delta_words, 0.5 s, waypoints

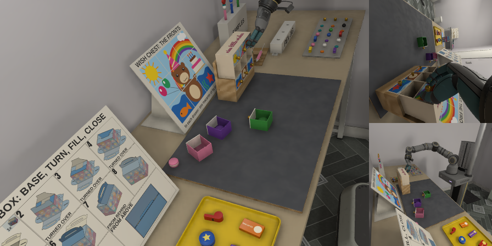R 140 513 1070, -51 84 18, -32 1 -95, 24, tips 13 21 104, 18 58 105, 4 58 105. Base. Camera 677, -12 61 79, 98 19 0

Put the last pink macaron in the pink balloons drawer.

R right 26 near 19 tipaway 0 open 2t500499500i500501500m500500500
